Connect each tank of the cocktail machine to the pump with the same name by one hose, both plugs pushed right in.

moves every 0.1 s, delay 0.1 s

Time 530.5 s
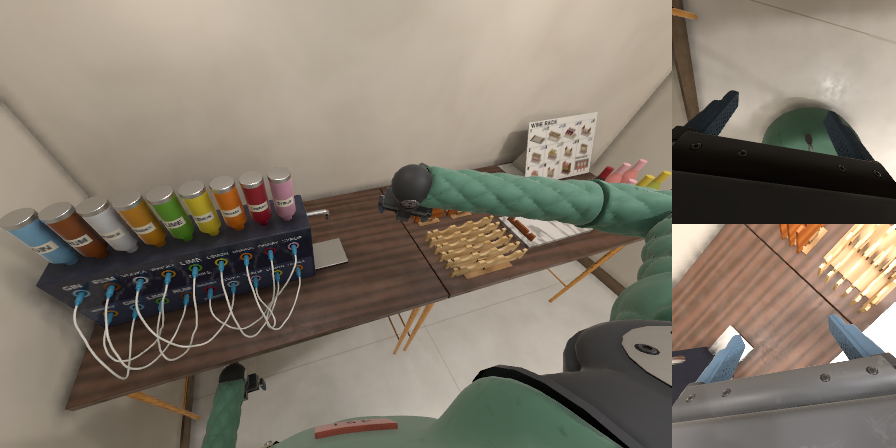C546 R550633384515588546595501468108e665582330 L417801308499600502596501530110e437686196

done
